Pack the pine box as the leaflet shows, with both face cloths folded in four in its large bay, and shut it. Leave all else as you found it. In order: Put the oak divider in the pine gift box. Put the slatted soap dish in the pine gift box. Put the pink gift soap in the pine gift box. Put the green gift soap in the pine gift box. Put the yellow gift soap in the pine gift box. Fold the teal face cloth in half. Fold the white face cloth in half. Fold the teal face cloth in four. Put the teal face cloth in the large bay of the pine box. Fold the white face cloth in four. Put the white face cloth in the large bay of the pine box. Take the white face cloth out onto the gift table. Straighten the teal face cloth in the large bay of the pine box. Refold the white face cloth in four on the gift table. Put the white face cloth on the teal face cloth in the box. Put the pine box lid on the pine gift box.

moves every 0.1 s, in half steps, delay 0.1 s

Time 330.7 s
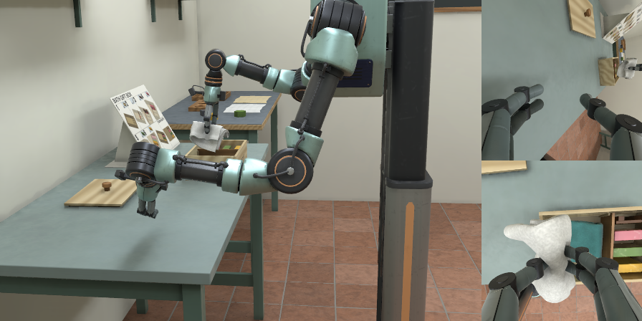C514 R469594753486599502514500599014t500477646i512508647m488508647e553558748 L441611609496559580529424558050t500534646i512467647m488467647e523580554

R488490464500500507500
R486492465
R489492466501500504500
R490492467499500506500
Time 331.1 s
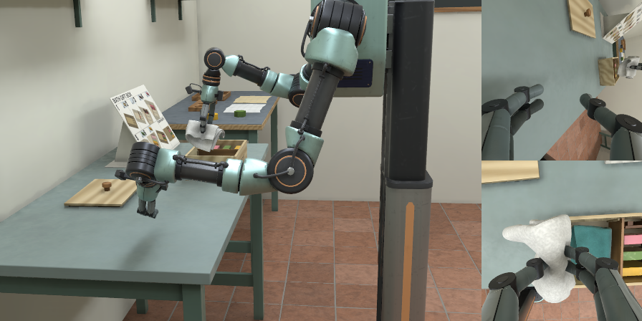C514 R465592746482598503515500599014t500477646i512508647m488508646e551562743 L441611609496559580529424558050t500534646i512467647m488467647e523580554

R490494467499500506500
R489494466
R489494466500500503500
R487496467
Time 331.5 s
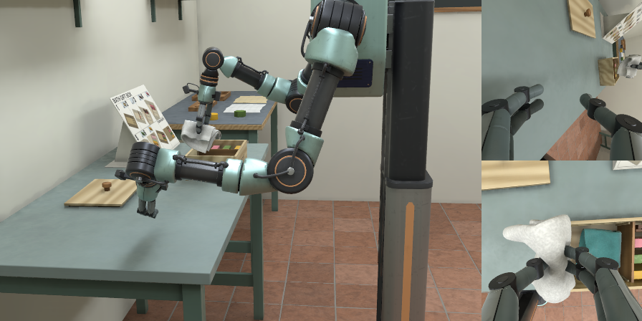C514 R463591739479598503515500599014t500477646i512508647m488508646e548566738 L441611609496559580529424558050t500534646i512467647m488467647e523580554

R487498467500500503500
R487500467
R490500467
R492502466
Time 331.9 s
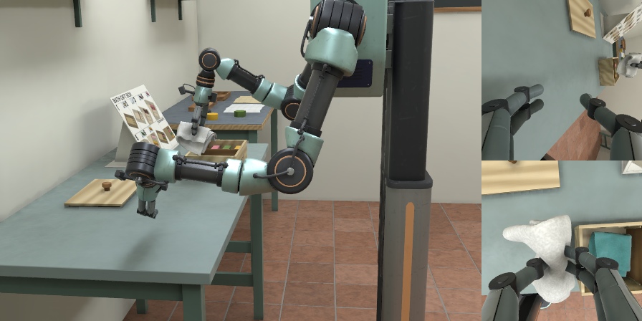C514 R460591732478597503515500599014t500477646i512508647m488508646e544570731 L441611609496559580529424558050t500534646i512467647m488467647e523580554

R491502464
R490504467498498501500
R490508467
R493510468498500501500
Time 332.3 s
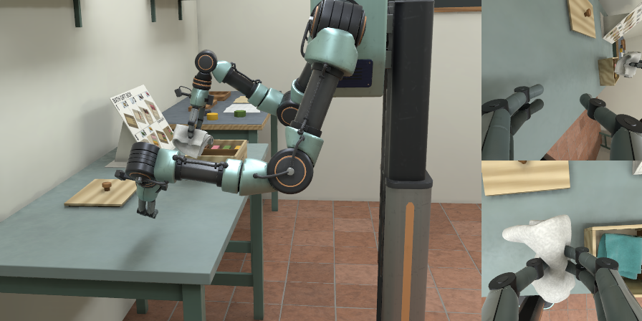C514 R457592725478597502514501599014t500477646i512508647m488508646e540574722 L441611609496559580529424558050t500534646i512467647m488467647e523580554

R494508469498500501500
R494510469
R494512469498500501500
R494512469
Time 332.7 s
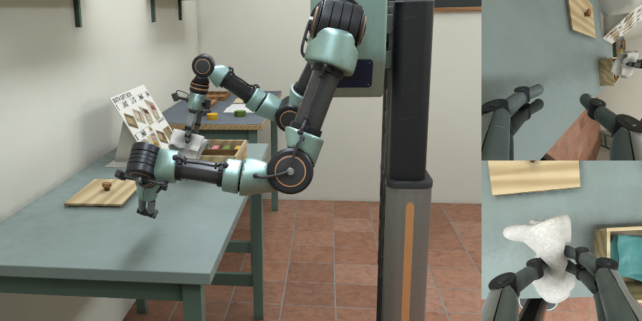C514 R455595718477597502514502599014t500477646i512508647m488508646e538577714 L441611609496559580529424558050t500534646i512467647m488467647e523580554

R494512472497498500500
R493514470496498501500
R491514469
R493514468497500500500
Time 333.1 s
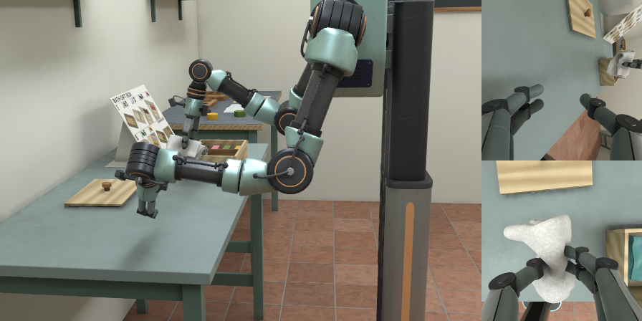C514 R453598712477597500513504599014t500477646i512508647m488508646e537579707 L441611609496559580529424558050t500534646i512467647m488467647e523580554

R493512468497500500500
R496512468497500500500
R496514468496500498500
R497514467496498498500
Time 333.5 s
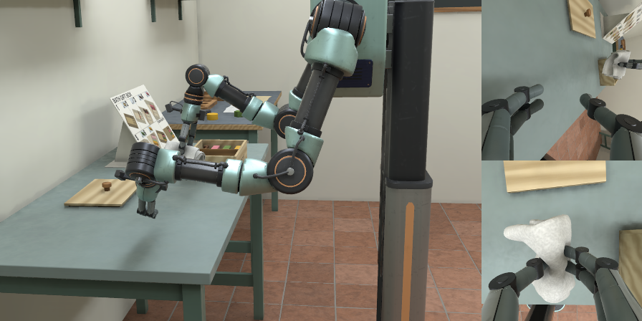C514 R452602705478598498514505599014t500477646i512508647m488508646e536580699 L441611609496559580529424558050t500534646i512467647m488467647e523580554

R496512468495498496500
R497516470495500494500
R497516472495500494500
R498520474495500494500
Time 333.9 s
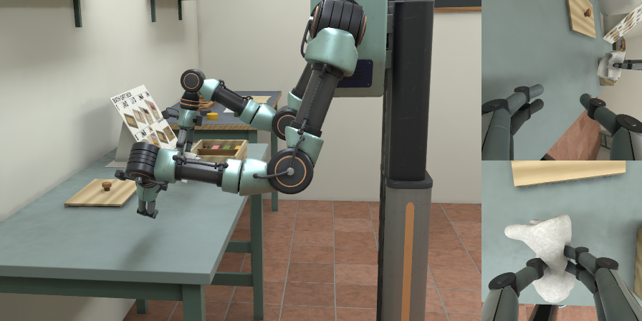C514 R450605698482598495513508599014t500477646i512508647m488508646e534580692 L441611609496559580529424558050t500534646i512467647m488467647e523580554

R500524477494500492500
R502530489494498489500
R503534498496498488500
R506532505497500490500
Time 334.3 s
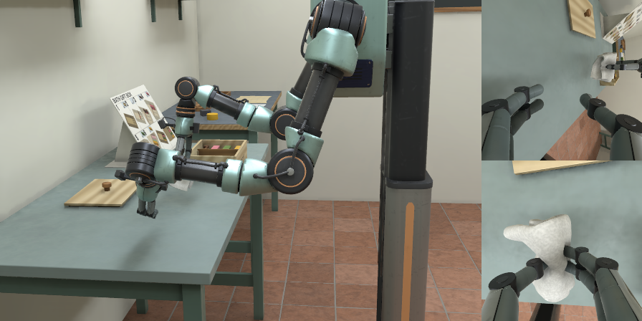C514 R450612694489599491513510599014t500477646i512508647m488508646e532579689 L441611609496559580529424558050t500534646i512467647m488467647e523580554

R506530508499500488500
R504526512503500490500
R503522518508500494500
R505518519512500496500
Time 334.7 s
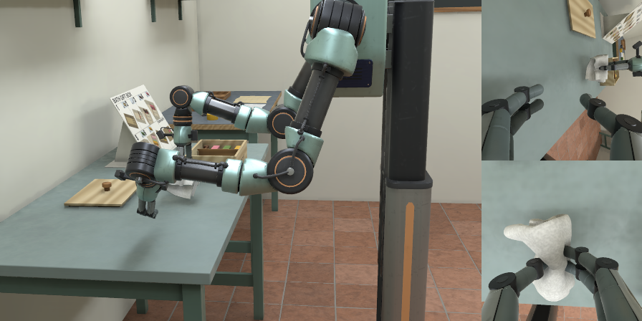C514 R451618696497600492514508599014t500477646i512508647m488508646e530578691 L441611609496559580529424558050t500534646i512467647m488467647e523580554

R506514518514500495500
R505512516515500496500
R503510518515500496500
R503508518515500496500
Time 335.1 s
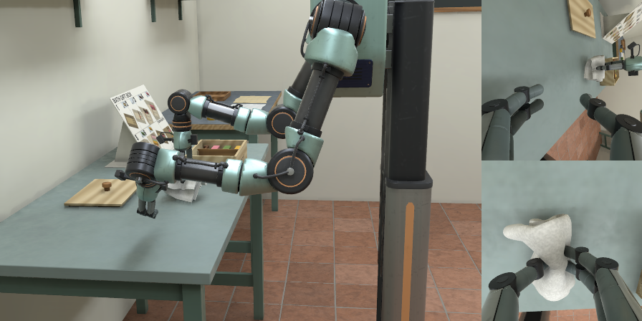C514 R452622700500600503514497599014t500478646i512508647m488509647e529578690 L441611609496559580529424558050t500534646i512467647m488467647e523580554

R505506519516500498500
R506506518516500498500
R505504516516500498500
R502502516516500498500
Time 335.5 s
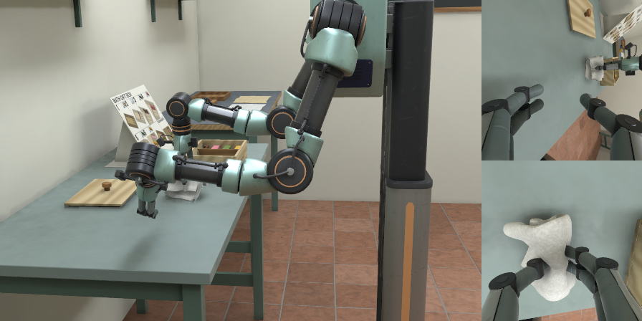C514 R452624704503599514514486598014t500478645i512509647m488509647e529578688 L441611609496559580529424558050t500534646i512467647m488467647e523580554

R502502516516500498500
R504504512516500498500
R504508509514500499500
R503516500513500500500
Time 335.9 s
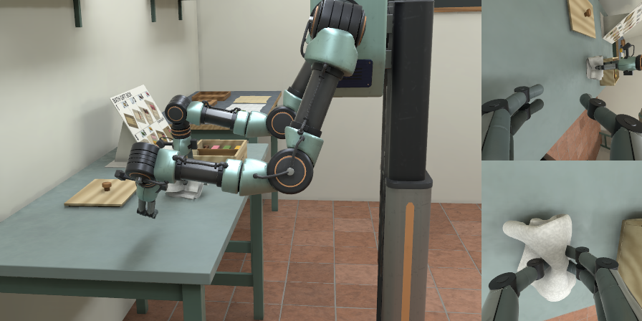C514 R452625708504597525514474596013t500479645i512509647m488509647e529578685 L441611609496559580529424558050t500534646i512467647m488467647e523580554

R501522494510500500500
R501520492
R501512492500500500500
R501506494
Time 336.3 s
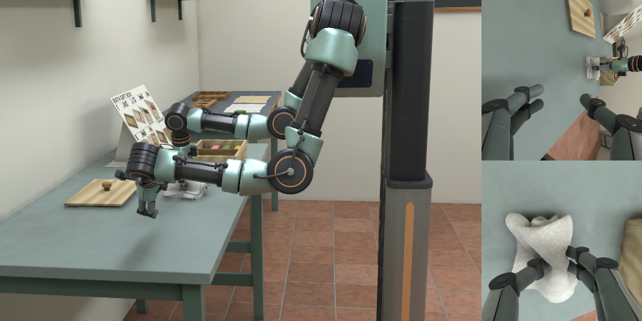C514 R452629707504595530514469594013t500479645i512509648m488510647e529578682 L441611609496559580529424558050t500534646i512467647m488467647e523580554

hold
hold
R503498500498500501500t500521492
Rt500516495i500488494m500489494
R504500502t500506499i500502498m500502498
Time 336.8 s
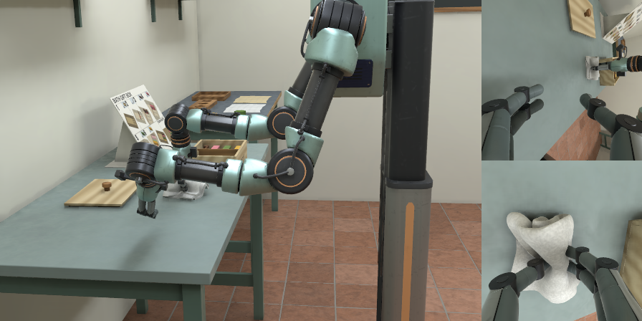C514 R452630706504596529514471595013t500479645i512509648m488510647e529578682 L441611609496559580529424558050t500534646i512467647m488467647e523580554

R502500503499500498500t500502501i500508499m500508499
R503498508t500492501i500516499m500516499
R503496510t500498500i500508498m500508499
R505496514t500491499i500514498m500514498
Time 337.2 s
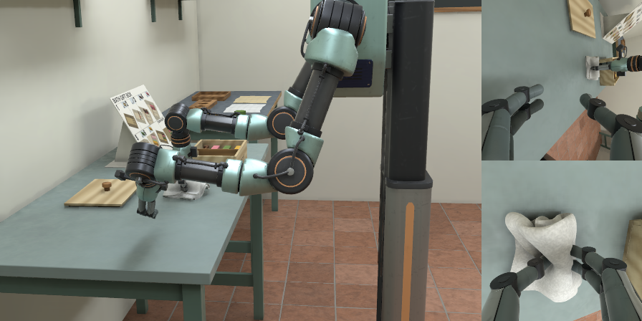C514 R452630707505596528514471595025t500478646i512519647m488519647e529578683 L441611609496559580529424558050t500534646i512467647m488467647e523580554

R504496515t500495499i500505499m500505499
R504496515t500486499i500510500m500510500
R504496512i500504501m500503501
R504494509498500501500t500484500i500509501m500509501
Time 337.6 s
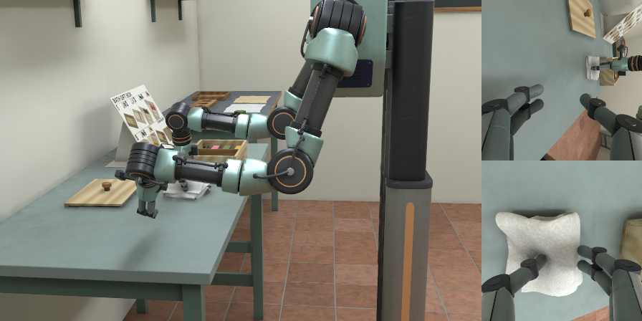C514 R453629710505596528514471595044t500469645i512530646m488530646e529578685 L441611609496559580529424558050t500534646i512467647m488467647e523580554

R503490508t500487499
R502486506496500501500t500490500
R502486503494500502500
R504486502494500502500t500505501
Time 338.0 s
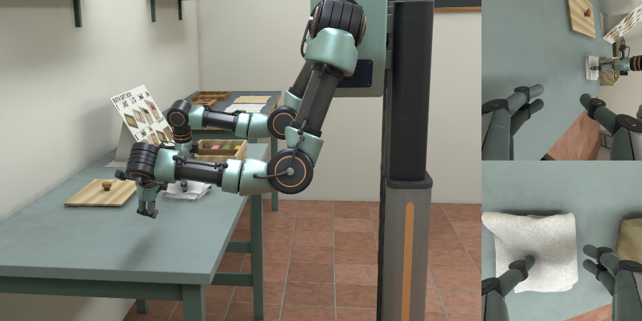C514 R453628711504596527514473595068t500453644i512538647m488538647e530578687 L441611609496559580529424558050t500534646i512467647m488467647e523580554

R504488502493500500500t500508501
R502488503493500500500
R501488504493500500500
R500488503493500500500t500502500
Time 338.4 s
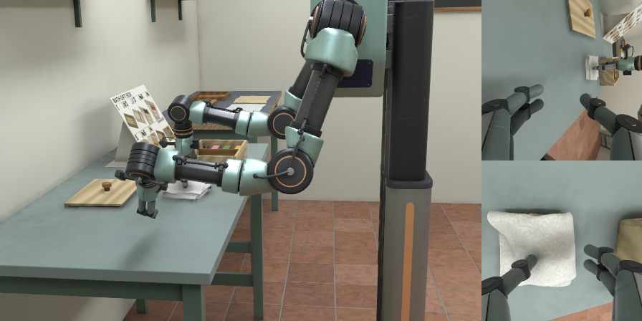C514 R453625711503598522514478597064t500458646i512539647m488539647e530578689 L441611609496559580529424558050t500534646i512467647m488467647e523580554

R501488502493500500500t500501500
R504490505494500502500t500501500
R505490506494500502500i500499500m500499500
R502492506493500500500t500504499i500497499m500497499
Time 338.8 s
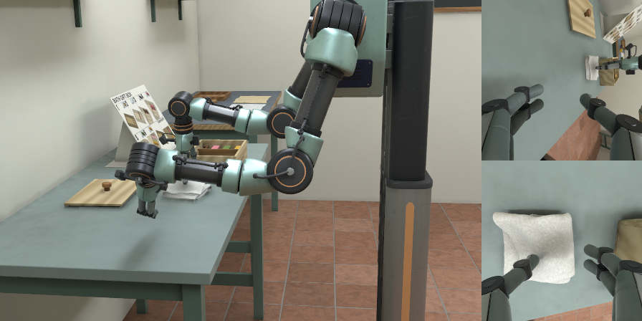C514 R453623712502599517514483598062t500460646i512539647m488539647e530578692 L441611609496559580529424558050t500534646i512467647m488467647e523580554

R501492504493500500500t500501500i500499500m500499500
R502492506493500500500t500504500i500497500m500497500
R504490505493500500500t500501500i500499500m500499500
R504490505494500502500
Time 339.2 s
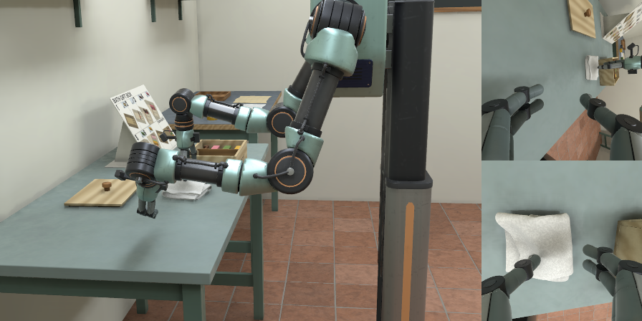C514 R453622713502599512514488598058t500462645i512537647m488537647e530578696 L441611609496559580529424558050t500534646i512467647m488467647e523580554

R502492506494500502500
R504496505496500501500
R504496505496500501500
hold
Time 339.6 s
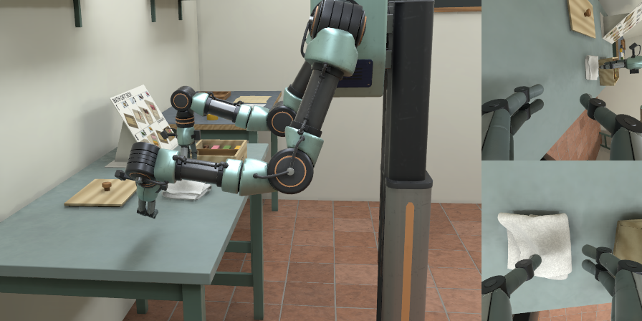C514 R453620714501600508514492599056t500463645i512536646m488536646e530578699 L441611609496559580529424558050t500534646i512467647m488467647e523580554

hold
R502498499
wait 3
R503500500t500502500i500498500m500498500
R503502500496500501500t500506500i500496500m500496500
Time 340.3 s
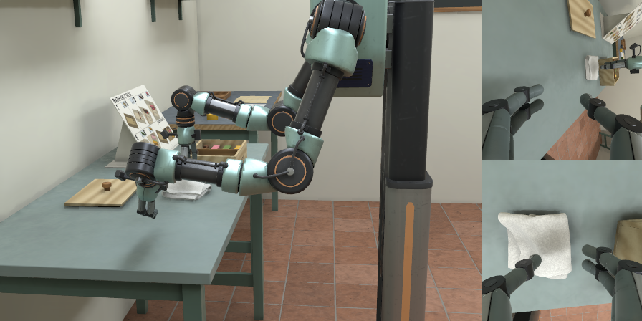C514 R454620714501600506514494599056t500463645i512536646m488536646e530577699 L441611609496559580529424558050t500534646i512467647m488467647e523580554

R504504502493500500500t500502500i500498500m500498500
R502508503491500502500t500509499i500493499m500493499
R502510503490500503500t500502500i500499500m500499500
R503508500488500501500t500505500i500496500m500496500
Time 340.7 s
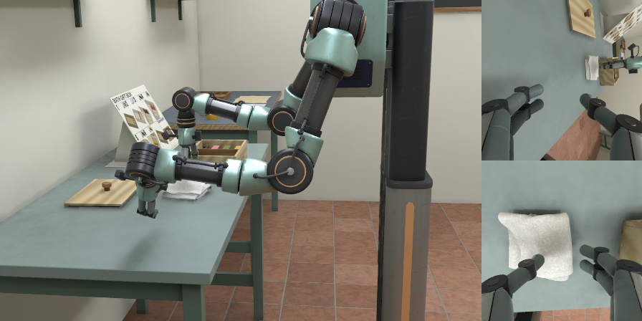C514 R454622715500600501514499599045t500469645i512531646m488531646e531577702 L441611609496559580529424558050t500534646i512467647m488467647e523580554

R504508499490500500500t500499501i500500501m500499501
R503508500491500502500
R504510499492500503500
R506510501491500502500i500499500
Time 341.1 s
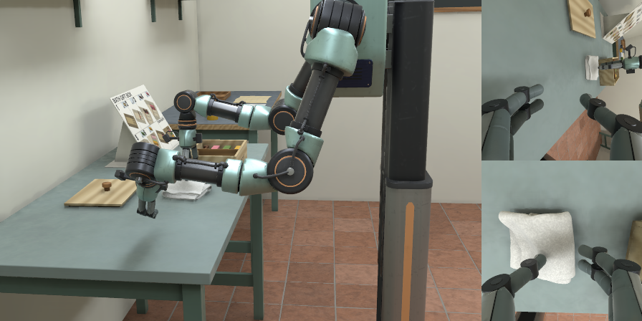C514 R454624715499600494514506599044t500470646i512531647m488530647e532577705 L441611609496559580529424558050t500534646i512467647m488467647e523580554

R504510502491500502500
R501510502494500502500
R501510502494500502500
R501510502494500502500
